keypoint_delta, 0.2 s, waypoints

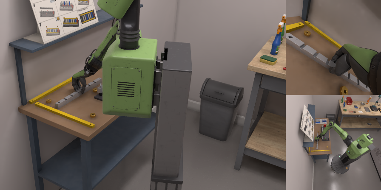R -293 944 1705, 0 100 0, -86 0 50, 15, tips 15 32 124, 21 62 125, 4 62 126, -13 62 121. Base. Camera 964, 2 49 87, 100 -5 0

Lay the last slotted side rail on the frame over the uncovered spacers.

R499478502487499507513499492t502519493i499490496m500494498r500498499 B500500500
